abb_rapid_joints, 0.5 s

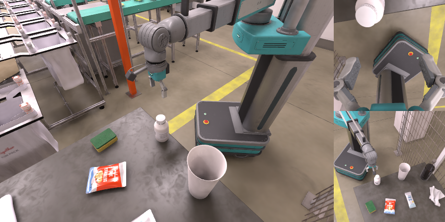R joints -49 112 117 0 -90 10, 514 536 221, 0 0 -100, 63 -78 0, 70. Torso joints 671. Camera 427 1008 593, 9 -70 -70, -100 -9 -3
MoveAbsJ [-49.2,111.7,116.8,-0.2,-90.0,10.3], vmax, fine, tool0;
g_MoveTo 69.8;
Set_torso [670.9];

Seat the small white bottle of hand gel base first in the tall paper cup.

MoveAbsJ [-52.1,112.6,117.7,-0.2,-89.9,7.0], vmax, fine, tool0;
